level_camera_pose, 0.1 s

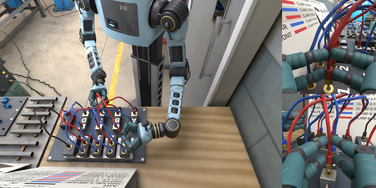R -244 637 468, 17 -2 -98, -98 -3 -17, 2, tips 18 -8 132, 19 10 132, -19 12 131, -19 -11 131. L -123 621 289, -99 2 -16, -16 1 99, 0, tips 19 8 109, 19 -8 107, -19 -12 108, -19 11 108. Base. Camera 1591, -4 77 64, 100 6 0
R439659367517498402402497483002t500500500i500500500m500500500r500500500 L469655322401502484484501599000t500500500i500500500m500500500r500500500 B500500500

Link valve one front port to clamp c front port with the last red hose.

R439659367517499402402497483000t500517492i500477487m500480490r500520490 L468655322401503483483501599000t500492493i500510492m500511493r500489492
